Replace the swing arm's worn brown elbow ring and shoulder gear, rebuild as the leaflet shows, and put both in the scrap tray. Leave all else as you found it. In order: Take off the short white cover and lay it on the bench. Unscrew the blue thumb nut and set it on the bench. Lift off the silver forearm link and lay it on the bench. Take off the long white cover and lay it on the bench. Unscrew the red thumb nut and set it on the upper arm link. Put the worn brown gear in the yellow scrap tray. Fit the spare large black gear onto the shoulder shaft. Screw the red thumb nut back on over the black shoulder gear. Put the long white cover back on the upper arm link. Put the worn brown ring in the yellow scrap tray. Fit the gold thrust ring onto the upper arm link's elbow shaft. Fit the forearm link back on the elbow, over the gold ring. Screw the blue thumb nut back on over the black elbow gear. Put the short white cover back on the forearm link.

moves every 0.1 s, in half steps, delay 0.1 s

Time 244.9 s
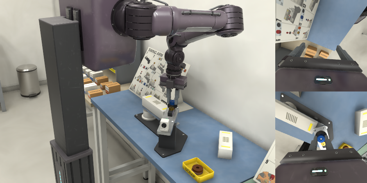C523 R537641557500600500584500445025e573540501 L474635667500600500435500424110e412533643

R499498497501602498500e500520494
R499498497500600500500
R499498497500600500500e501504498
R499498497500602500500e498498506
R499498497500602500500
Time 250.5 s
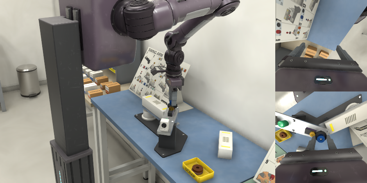C523 R537641557500600500486500599038e569523510 L474635667500600500435500424110e412533643

hold
hold
hold
hold
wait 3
R499498497500544500500
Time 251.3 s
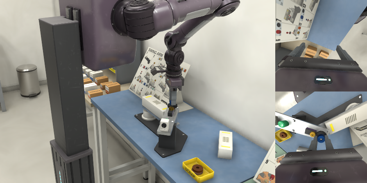C523 R537641557500600500486500599025e569523510 L474635667500600500435500424110e412533643

R499498497500588500500
R499498497502600501500
R499498497502600501500
R499498497500602500500
R499498497500602500500
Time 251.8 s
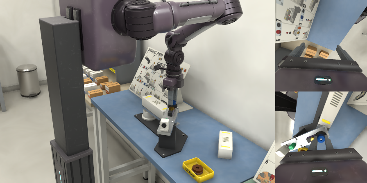C523 R537641557500600500570500571025e572531506 L474635668500600500435500424110e412533643

R499498497502602501500
R499498497502602501500
R499498497500600500500
R499498497500600500500
R499498497502602501500e502522488
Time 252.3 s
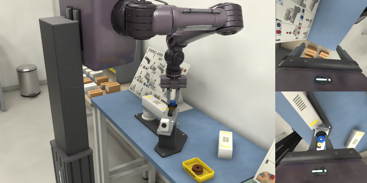C523 R537641557500600500600500491025e573538502 L474635667500600500435500424110e412533643

R499498497502602501500
R499498497500602500500
R499498497500602500500
R499498497502600501500e498518493
R499498497500600500500e499500504
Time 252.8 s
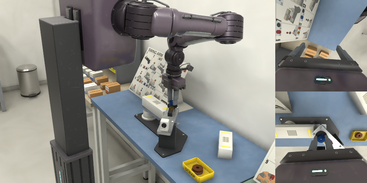C523 R537642557500600500539500408025e573545498 L474635667500600500435500424110e412533643

R499498497500602500500e498500506
R499498497502602501500e499496502
R499498497500602500500e500492504
R499498497500602500500
R499498497500602500500e499502502
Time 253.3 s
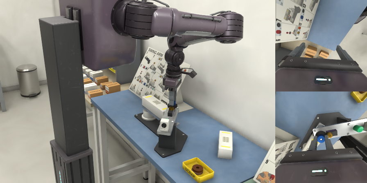C523 R537642557500600500454500411025e573544499 L474635667500600500435500424110e413533643

R499498497500602500500e500494504
R499498497500600500500
R499498497500602500500e499500502
R499498497500602500500
R499498497500600500500e499500504
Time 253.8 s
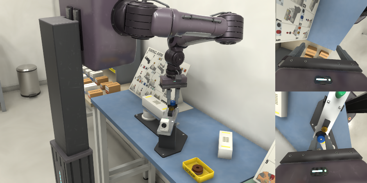C523 R537642557500600500400500499025e573545498 L474635667500600500435500424110e413533643

R501498498500602500500e500492506
R501498498500596500513
R501498498500558500500
hold
R499500497500502500500
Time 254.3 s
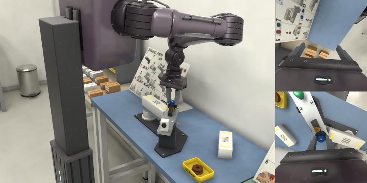C523 R537641557500600500420500560037e573546498 L474635667500600500435500424110e412533643

hold
hold
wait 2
R500498496500456500500
R500498496500414500500e500478511
R499498497500400500500
